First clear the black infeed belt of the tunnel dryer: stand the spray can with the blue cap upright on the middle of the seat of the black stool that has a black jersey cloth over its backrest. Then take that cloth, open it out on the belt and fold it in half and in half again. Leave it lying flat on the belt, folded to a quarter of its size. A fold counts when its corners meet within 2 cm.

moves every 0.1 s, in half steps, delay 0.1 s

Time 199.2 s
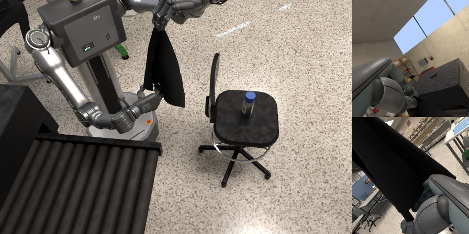C555 R456746467496520598600500505027t518534648i525579649m505579649r485577645l467580630e373782456 L476654460435574483569567528000t516453649i525440649m505442650r485443645l467440630e495685525

Rt499500500i500499500m500499500r500498500l500497500
Rt500503500i500498500m500499500r500497500l500497500
Rt500499500i500499500m500499500r500499500l500498500
Rt500503500i500496500m500497500r500499500
Ri500499500m500499500r500497500l500498500
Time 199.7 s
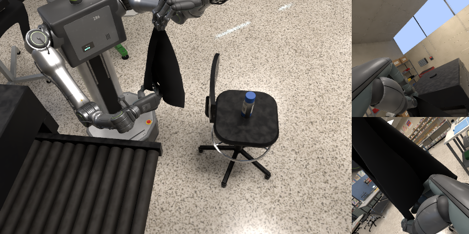C555 R456747468495520598600500505020t518537648i525574649m505575649r485572645l467574630e373782456 L476654460435574483569567528000t516453649i525440649m505442650r485443645l467440630e495685525

Rt501508498i500496499m500498499l500497500
Rt500501500i500499500m500499500r500501500l500501500
Rt500501500i500499500r501500500l500499500
Rt500505499i500497499m500499500r500498500l500498500
Rt500498500i500501500m500501500r500501500l500501500
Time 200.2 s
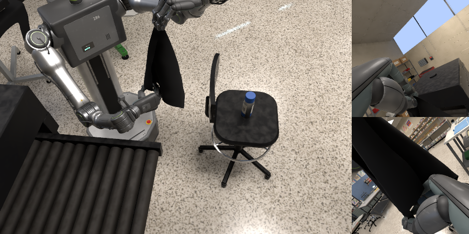C555 R456747468495520598600500505013t518541647i525571649m505572649r485571645l467573630e373782456 L476654460435574483569567528000t516453649i525440649m505442650r485443645l467440630e495685525

Rt500502500i500498500m500499500r500498500l500499500
Rt499496501i500502501r500503500l500503500
Rm500499500r500502500
hold
hold
hold
